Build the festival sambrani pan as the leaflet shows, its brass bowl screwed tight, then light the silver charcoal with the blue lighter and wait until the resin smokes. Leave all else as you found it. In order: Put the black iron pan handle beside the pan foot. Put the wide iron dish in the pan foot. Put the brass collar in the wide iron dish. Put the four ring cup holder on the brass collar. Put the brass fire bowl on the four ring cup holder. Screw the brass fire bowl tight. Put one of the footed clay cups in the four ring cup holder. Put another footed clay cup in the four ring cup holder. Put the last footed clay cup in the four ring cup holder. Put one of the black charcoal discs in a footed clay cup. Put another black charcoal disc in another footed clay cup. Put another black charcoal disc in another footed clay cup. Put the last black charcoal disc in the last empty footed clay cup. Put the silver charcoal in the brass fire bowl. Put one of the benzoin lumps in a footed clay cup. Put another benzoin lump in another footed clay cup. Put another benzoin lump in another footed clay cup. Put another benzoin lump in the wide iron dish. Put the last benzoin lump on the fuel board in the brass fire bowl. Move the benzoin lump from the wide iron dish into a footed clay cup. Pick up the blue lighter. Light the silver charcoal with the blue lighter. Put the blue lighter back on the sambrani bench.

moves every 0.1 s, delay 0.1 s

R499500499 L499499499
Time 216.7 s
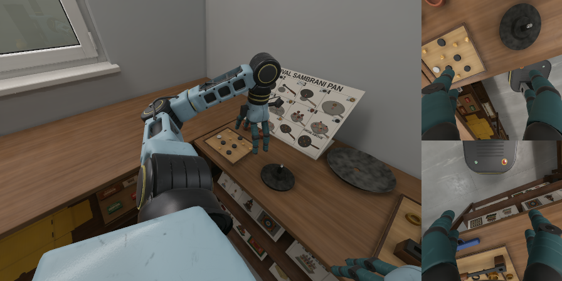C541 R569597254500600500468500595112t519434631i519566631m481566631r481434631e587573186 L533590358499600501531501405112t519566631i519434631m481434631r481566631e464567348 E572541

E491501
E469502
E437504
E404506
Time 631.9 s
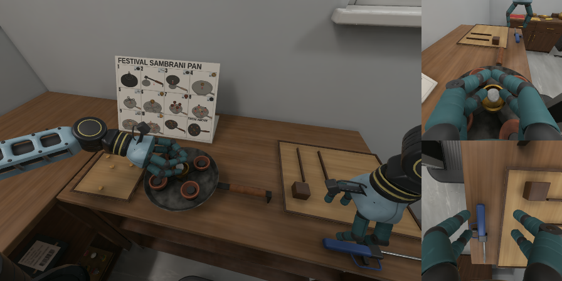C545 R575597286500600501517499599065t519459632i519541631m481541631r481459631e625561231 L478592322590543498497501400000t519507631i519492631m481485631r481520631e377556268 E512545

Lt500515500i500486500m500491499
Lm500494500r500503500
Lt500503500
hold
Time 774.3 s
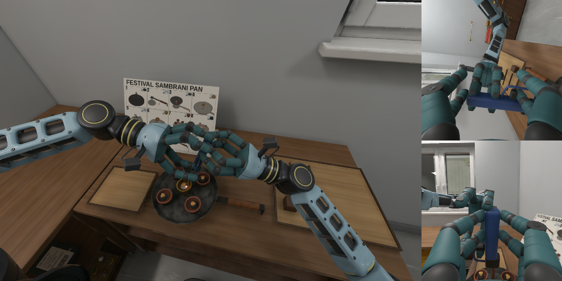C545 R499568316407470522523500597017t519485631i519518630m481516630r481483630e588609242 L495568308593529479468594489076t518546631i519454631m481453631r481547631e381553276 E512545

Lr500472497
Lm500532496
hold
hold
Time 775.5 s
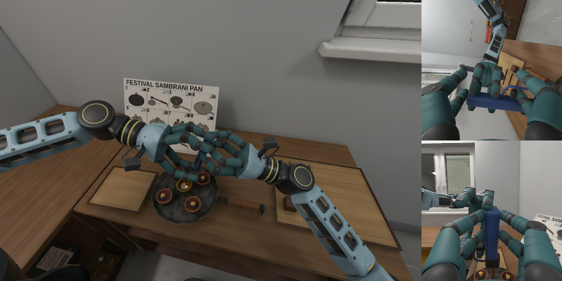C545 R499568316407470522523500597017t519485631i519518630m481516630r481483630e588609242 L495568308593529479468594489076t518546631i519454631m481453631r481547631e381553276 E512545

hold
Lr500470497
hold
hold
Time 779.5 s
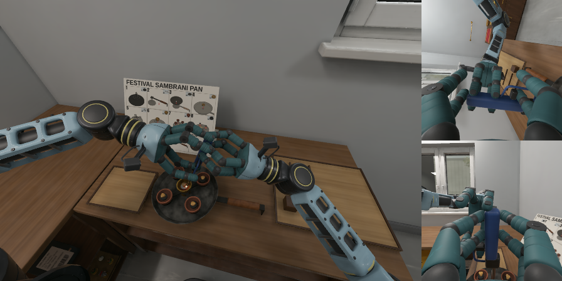C545 R499568316407470522523500597017t518484631i519518630m481516630r481483630e588609242 L495568308593529479468594489076t518546631i519454631m481453631r481547631e381553275 E512545

Lm500539494
hold
hold
hold
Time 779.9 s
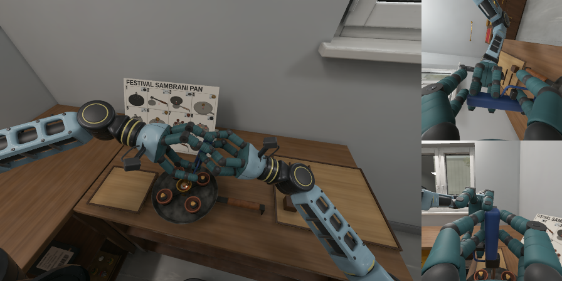C545 R499568316407470522523500597017t518484631i519518630m481516630r481483630e588609242 L495568308593529479468594489076t518546631i519454631m481453631r481547631e381553275 E512545

hold
hold
Lm500539493r500463494
hold
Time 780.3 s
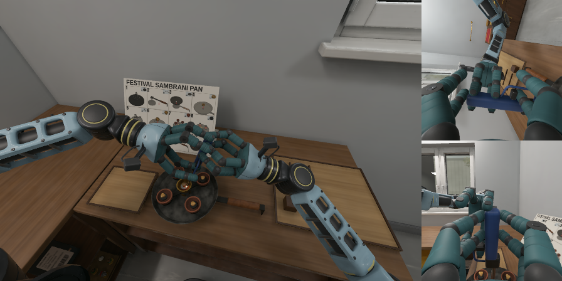C545 R499568316407470522523500597017t518484631i519518630m481516630r481483630e588609242 L495568308593529479468594489076t518546631i519454631m481453631r481547631e381553275 E512545

hold
hold
hold
hold
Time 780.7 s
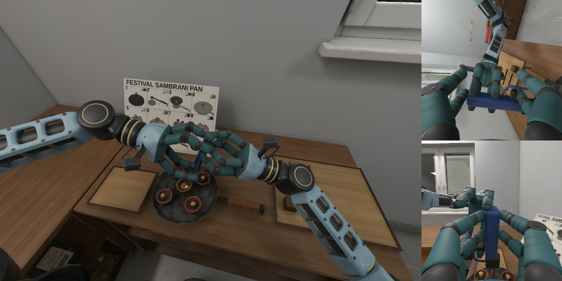C545 R499568316407470522523500597017t518484631i519518630m481516630r481483630e588609242 L495568308593529479468594489076t518546631i519454631m481453631r481547631e381553275 E512545

hold
hold
Lm500540493r500462494
hold
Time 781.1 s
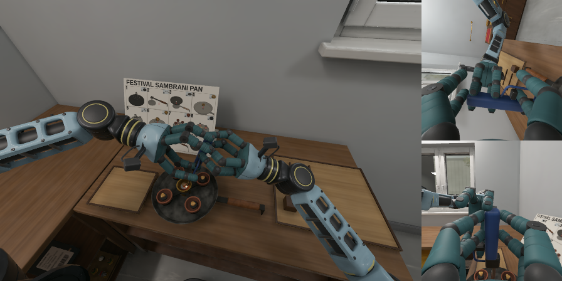C545 R499568316407470522523500597017t518484631i519518630m481516630r481483630e588609242 L495568308593529479468594489076t518546631i519454631m481453631r481547631e381553275 E512545

hold
R502496498 L500497499t500513500i500487500m500529501r500473501
R502493498 L500494499t500514500i500486500m500525502r500477502
R502489498501500500500 L501489499m500523503r500479503
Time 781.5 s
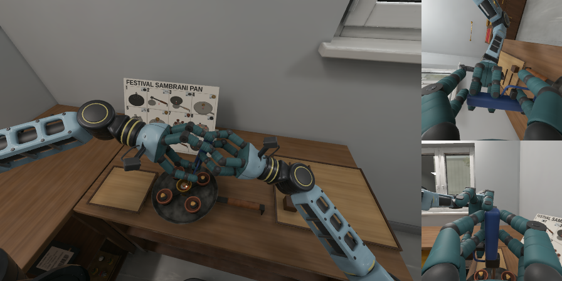C545 R499567316407470522523500597017t518484631i519518630m481516630r481483630e588609242 L495568308593529479468594489088t518553632i519449632m481452632r481547632e381553275 E512545

R501486498 L501486499m500522502r500481502
R501483498 L502484498499500500500m500519502r500484502
R501482498 L502484498m500517502r500486502
R502483498 L502485498m500514501r500488501
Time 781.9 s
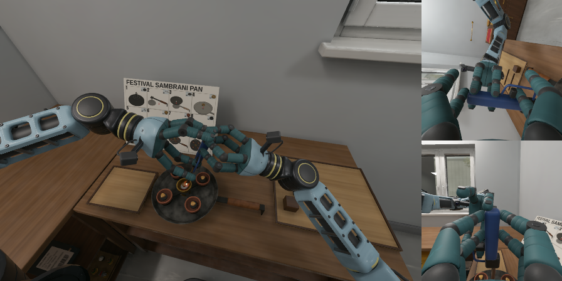C545 R500562316407470522523500597017t518485631i519518630m481516630r481483630e590607244 L494563308593529479468594489103t518560631i519440631m481452634r481548634e381552276 E512545

R502485498e507492508 L502486499m500513501r500490501
R501487499 L502489499m500511501r500492501
R501491499 L502492499m500509501r500494501
R500494499 L502495499m500507500r500495500
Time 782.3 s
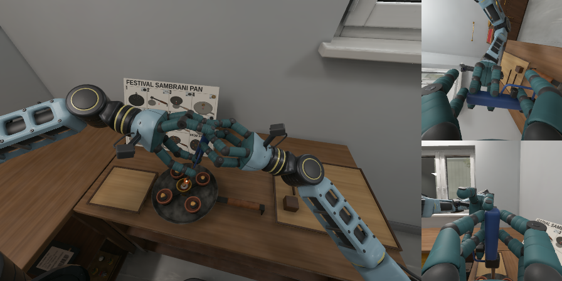C545 R500558316407470522523500597017t518485631i519518630m481516630r481483630e592605246 L495559308593529479468594489103t518560631i519440631m481450634r481551634e381552276 E512545

Lm500506500r500496500
Lm500504500r500496500
Lm500502500r500497500
Lm500500499r500497500
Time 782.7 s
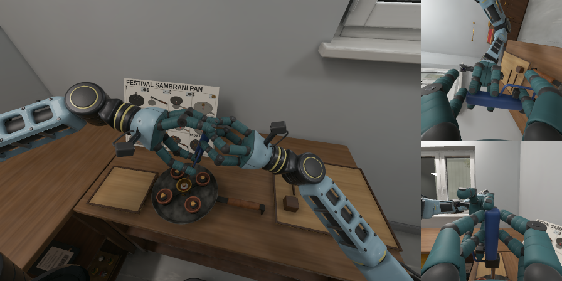C545 R500557316407469522523500597017t518484631i519518630m481516630r481483630e592605246 L495558308593529479468594489103t518560631i519440631m481449634r481554633e381552277 E512545

Lm500499499r500498500
Lm500498499r500498500
Lm500497499r500499500
Lm500495499r500500499
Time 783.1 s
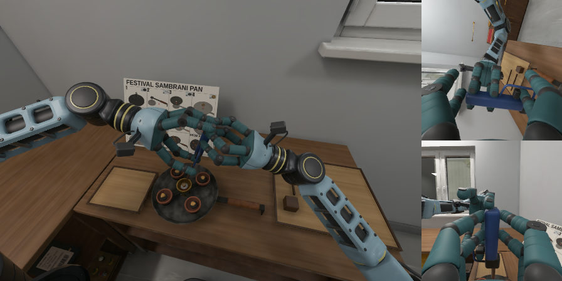C545 R500557316407469522523500597017t518484631i519518630m481516630r481483630e592605246 L495558308593529479468594489103t518560631i519440631m481447633r481555632e381552277 E512545

Lm500494499r500501499
Lm500495499r500501499
Lr500502500
Lr500502500
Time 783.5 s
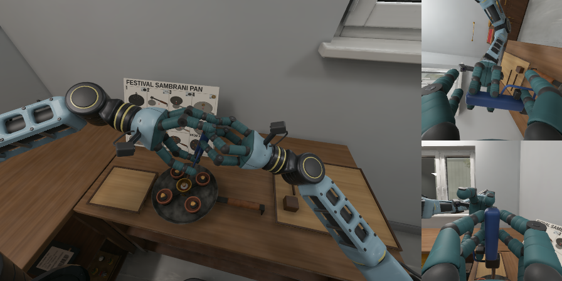C545 R500557316407469522523500597017t518484631i519517630m481516630r481483630e592605246 L495558308593529479468594488103t518560631i519440631m481442632r481557631e382552277 E512545

Lr500502500
Lr500502500
Lm500499500
hold
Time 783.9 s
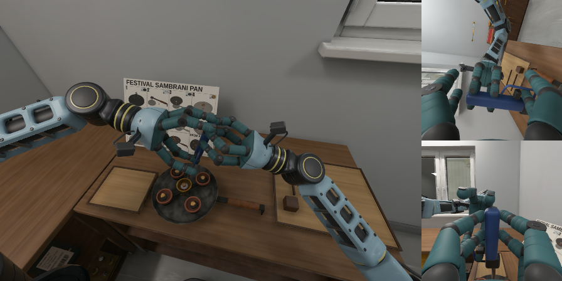C545 R500557316407469522523499597017t518484631i519517630m481516630r481483630e592605246 L495558308593529479468594488103t518560631i519440631m481441631r481559631e382552277 E512545

hold
hold
hold
hold
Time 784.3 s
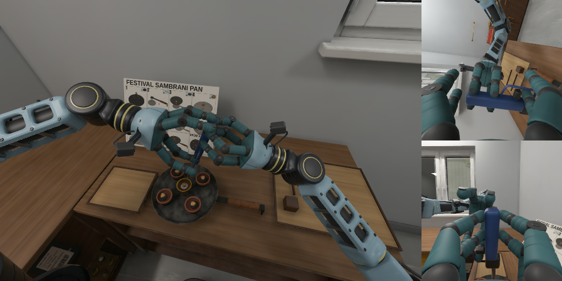C545 R500557316407469522523499597017t518484631i519517630m481516630r481483630e592605246 L495558308593529479468594488103t518560631i519440631m481440631r481560631e381552277 E512545

hold
hold
hold
hold
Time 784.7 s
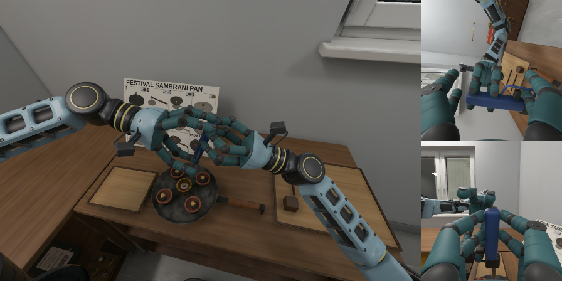C545 R500557316407469522523499597017t518484631i519517630m481516630r481483630e592605246 L495558308593529479468594488103t518560631i519440631m481440631r481560631e381552277 E512545

hold
hold
hold
hold
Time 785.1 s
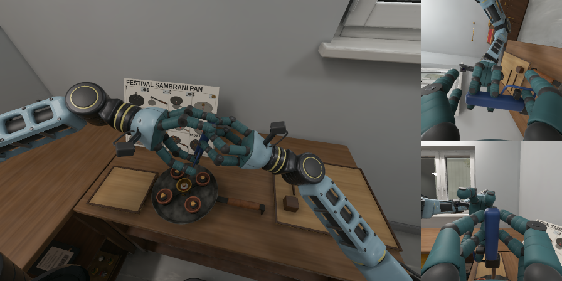C545 R500557316407469522523499597017t518484631i519517630m481516630r481483630e592605246 L495558308593529479468594488103t518560631i519440631m481440631r481560631e381552277 E512545

Rt501524489i500461474r500540472
hold
hold
hold
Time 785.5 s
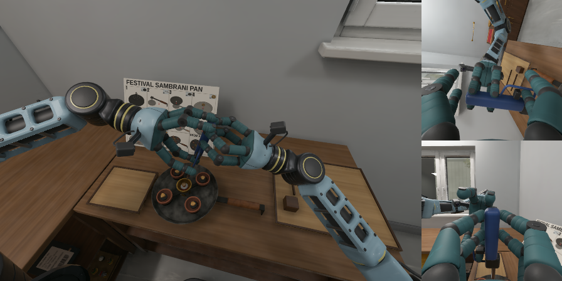C545 R500557316407469522523499597017t519484631i519518630m481516630r481483630e592605246 L495558308593529479468594488103t518560631i519440631m481440631r481560631e381552277 E512545

hold
hold
hold
hold
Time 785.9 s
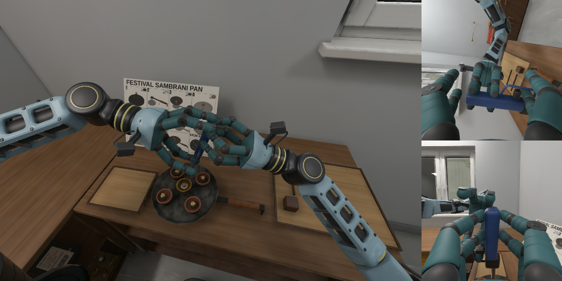C545 R500557316407469522523499597017t519484631i519518630m481516630r481483630e592605246 L495558308593529479468594488103t518560631i519440631m481440631r481560631e381552277 E512545

hold
hold
hold
hold
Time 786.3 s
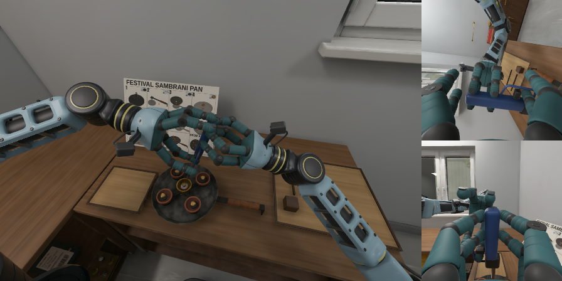C545 R500557316407469522523499597017t519484631i519518630m481516630r481483630e592605246 L495558308593529479468594488103t518560631i519440631m481440631r481560631e381552277 E512545

hold
hold
hold
hold
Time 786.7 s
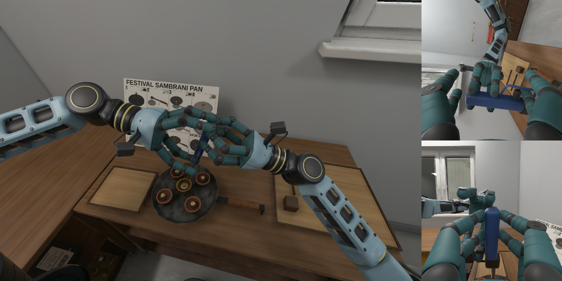C545 R500557316407469522523499597017t519484631i519518630m481516630r481483630e592605246 L495558308593529479468594488103t518560631i519440631m481440631r481560631e381552277 E512545

hold
hold
hold
hold
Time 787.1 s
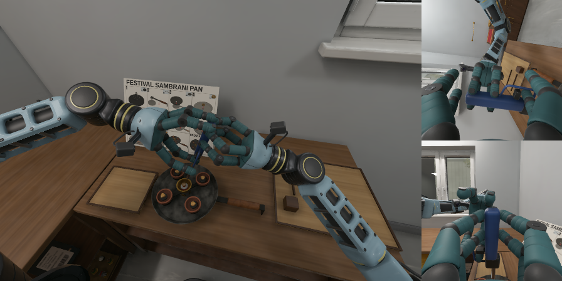C545 R500557316407469522523499597017t519484631i519518630m481516630r481483630e592605246 L495558308593529479468594488103t518560631i519440631m481440631r481560631e381552277 E512545

hold
hold
hold
hold
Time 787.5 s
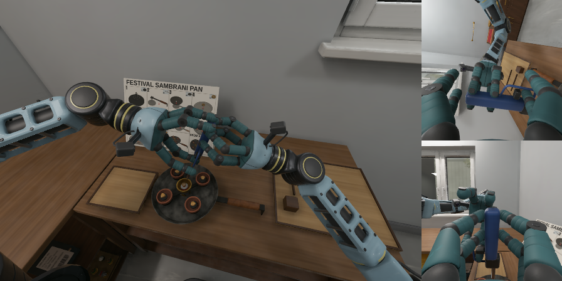C545 R500557316407469522523499597017t519484631i519518630m481516630r481483630e592605246 L495558308593529479468594488103t518560631i519440631m481440631r481560631e381552277 E512545

hold
hold
hold
hold
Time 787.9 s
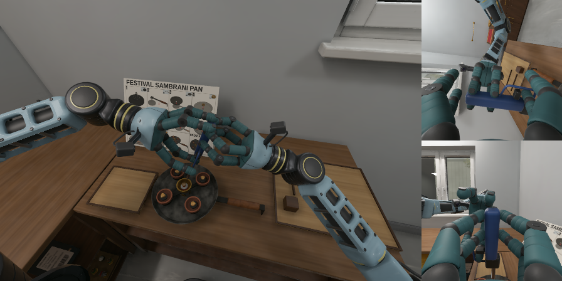C545 R500557316407469522523499597017t519484631i519518630m481516630r481483630e592605246 L495558308593529479468594488103t518560631i519440631m481440631r481560631e381552277 E512545

hold
hold
hold
hold
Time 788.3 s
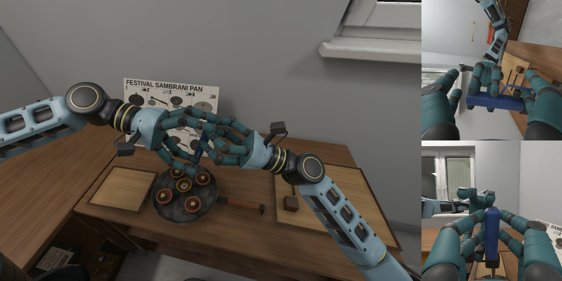C545 R500557316407469522523499597017t519484631i519518630m481516630r481483630e592605246 L495558308593529479468594488103t518560631i519440631m481440631r481560631e381552277 E512545

hold
hold
hold
hold
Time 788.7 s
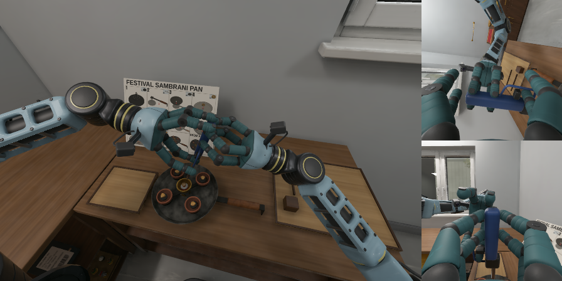C545 R500557316407469522523499597017t519484631i519518630m481516630r481483630e592605246 L495558308593529479468594488103t518560631i519440631m481440631r481560631e381552277 E512545

hold
hold
hold
hold
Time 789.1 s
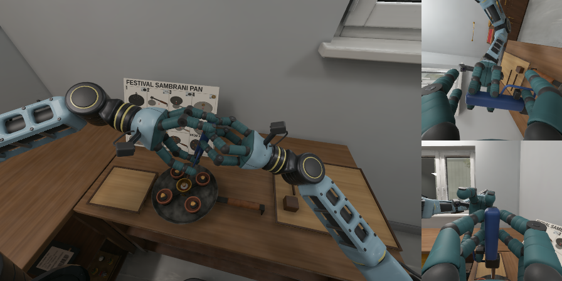C545 R500557316407469522523499597017t519484631i519518630m481516630r481483630e592605246 L495558308593529479468594488103t518560631i519440631m481440631r481560631e381552277 E512545

hold
hold
hold
hold
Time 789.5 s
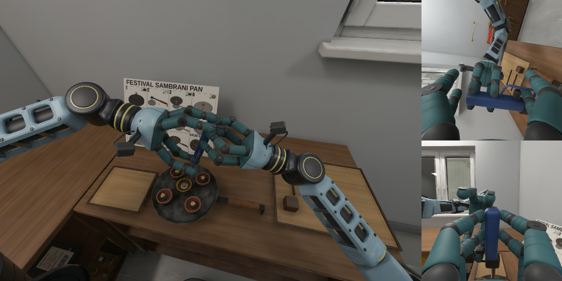C545 R500557316407469522523499597017t519484631i519518630m481516630r481483630e592605246 L495558308593529479468594488103t518560631i519440631m481440631r481560631e381552277 E512545

hold
hold
hold
hold
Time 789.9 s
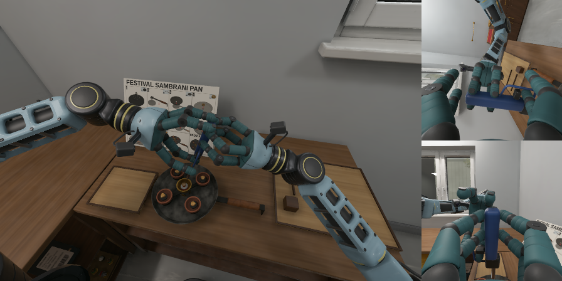C545 R500557316407469522523499597017t519484631i519518630m481516630r481483630e592605246 L495558308593529479468594488103t518560631i519440631m481440631r481560631e381552277 E512545

hold
hold
hold
hold
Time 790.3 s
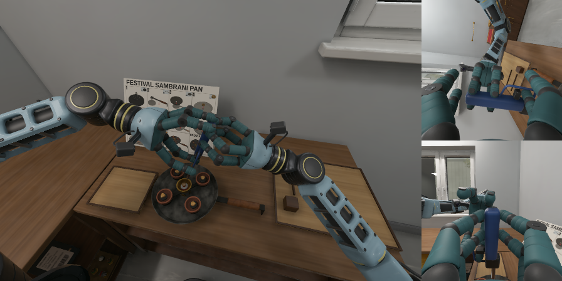C545 R500557316407469522523499597017t519484631i519518630m481516630r481483630e592605246 L495558308593529479468594488103t518560631i519440631m481440631r481560631e381552277 E512545

hold
hold
hold
hold
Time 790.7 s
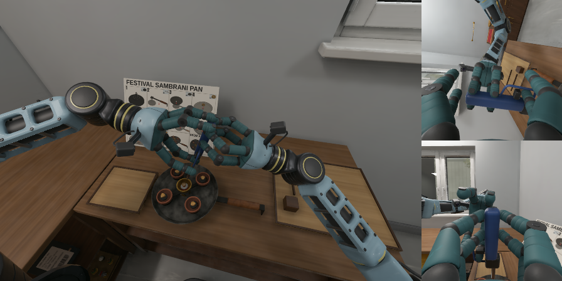C545 R500557316407469522523499597017t519484631i519518630m481516630r481483630e592605246 L495558308593529479468594488103t518560631i519440631m481440631r481560631e381552277 E512545

hold
hold
hold
hold
